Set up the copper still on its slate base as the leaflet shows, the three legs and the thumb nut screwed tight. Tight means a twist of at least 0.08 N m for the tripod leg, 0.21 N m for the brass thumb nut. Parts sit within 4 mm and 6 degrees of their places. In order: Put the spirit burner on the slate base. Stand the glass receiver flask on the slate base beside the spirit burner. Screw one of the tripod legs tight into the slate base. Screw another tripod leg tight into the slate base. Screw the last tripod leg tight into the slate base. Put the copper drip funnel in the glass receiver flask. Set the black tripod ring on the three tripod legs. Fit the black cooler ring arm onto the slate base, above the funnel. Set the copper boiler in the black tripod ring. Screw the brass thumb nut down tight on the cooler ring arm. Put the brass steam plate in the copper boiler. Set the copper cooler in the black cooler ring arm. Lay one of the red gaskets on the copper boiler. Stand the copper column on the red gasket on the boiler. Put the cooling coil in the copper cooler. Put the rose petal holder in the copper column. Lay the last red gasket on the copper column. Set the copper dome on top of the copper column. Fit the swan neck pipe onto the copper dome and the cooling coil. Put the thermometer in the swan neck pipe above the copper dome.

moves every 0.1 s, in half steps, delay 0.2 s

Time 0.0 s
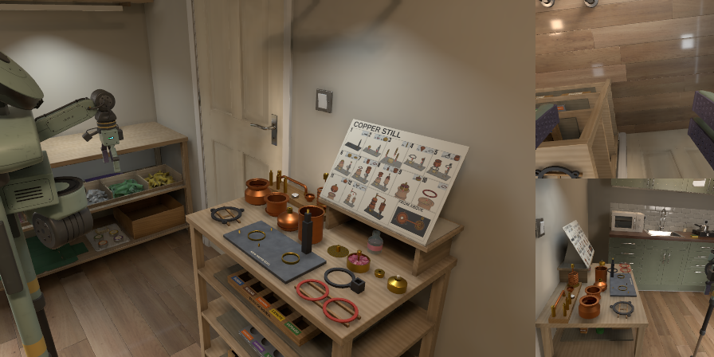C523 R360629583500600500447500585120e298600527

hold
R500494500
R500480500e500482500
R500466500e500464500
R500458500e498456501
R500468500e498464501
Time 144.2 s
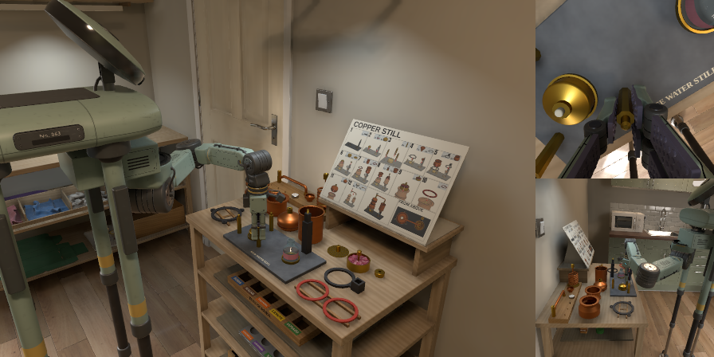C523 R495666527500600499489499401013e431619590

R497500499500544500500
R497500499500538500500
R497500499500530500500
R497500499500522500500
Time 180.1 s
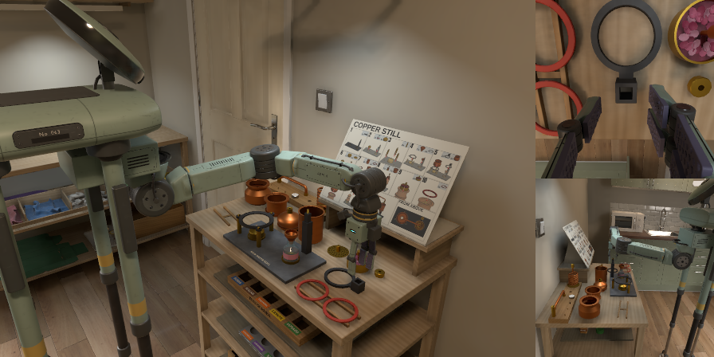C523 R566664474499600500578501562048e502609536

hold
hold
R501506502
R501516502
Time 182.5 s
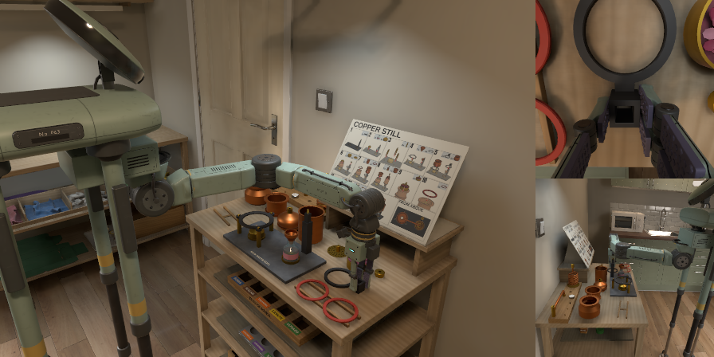C523 R567675475500600500578501562027e502615537

R491426510
R488432515502498499500
R486444520500492500500
R483454523501474502500
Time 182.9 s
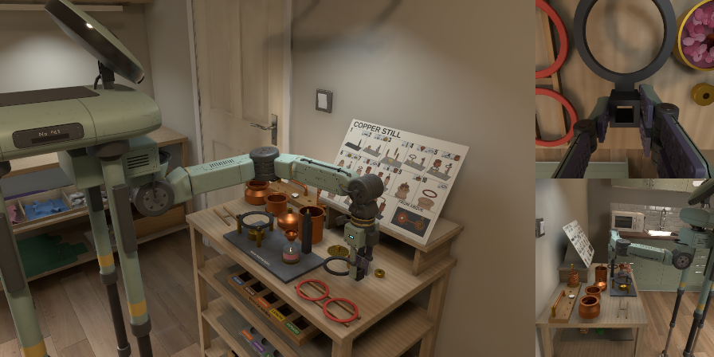C523 R565662477500600500578500563027e500609539

R479456529501454502500e480470527
R470454539500442500500
R462450552500440500500
R456448559501438502500
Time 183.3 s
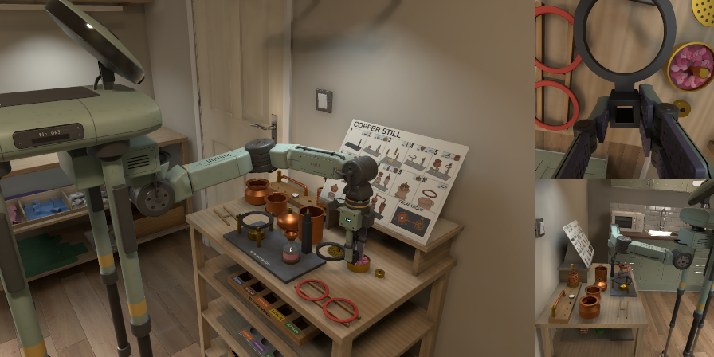C523 R560653483500600500557500582027e496603546

R455448562501438502500e454464553
R454448560501438502500e450462550
R454446560501438502500e449462547
R456448559501438502500e448466543
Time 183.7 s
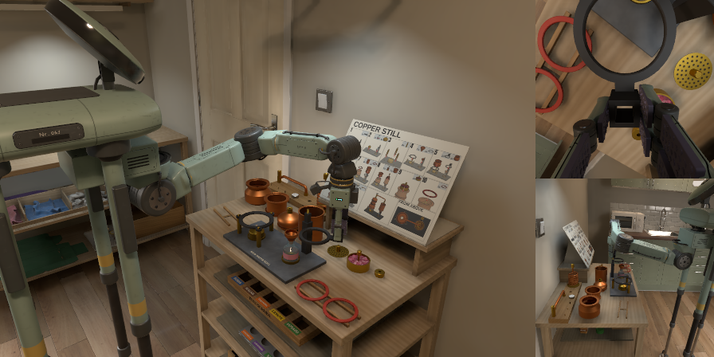C523 R551642496501600500514500599027e486596557

R455448562501436502500e442464540
R457452556499438503500e443466536
R460456553499438503500e447468530
R470468541501444502500e457472522
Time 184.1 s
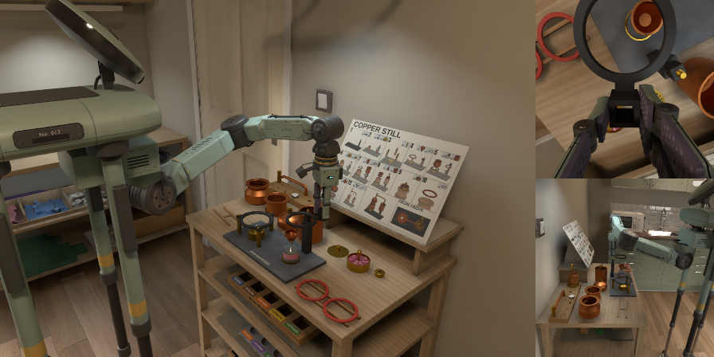C523 R541632508501600500469500595027e474589566

R476482532501450502500e463476516
R478496527500468500500e469490516
R482508526500488500500
R487518517
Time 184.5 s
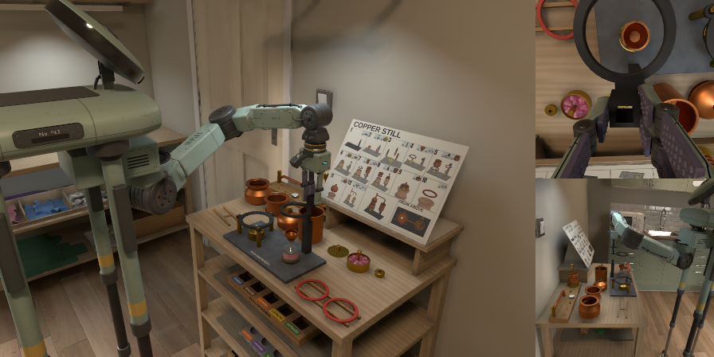C523 R536628515500600500439500579027e466585570

R493522509
R497516503
hold
hold
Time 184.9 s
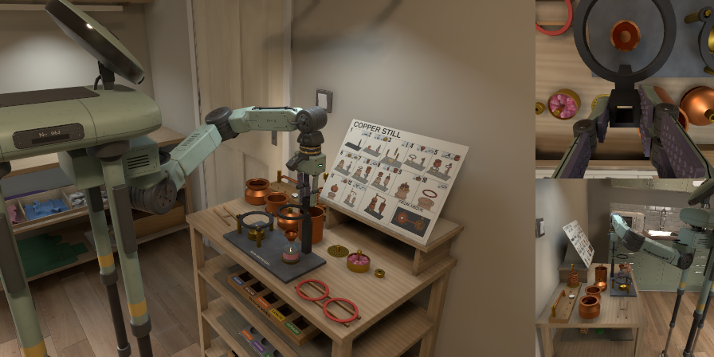C523 R534632518500600500438500578027e463587573

hold
R500504500
R499508498
R499512498
R500516500
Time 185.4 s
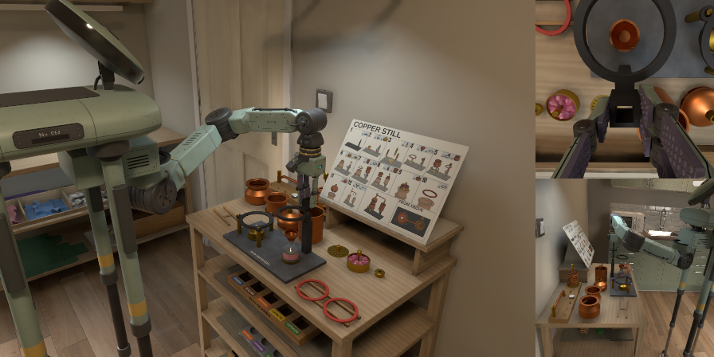C523 R534633518500600500438500578027e463588573

R500528500
R500536500
R500534500e498512507
R500526500e498506505
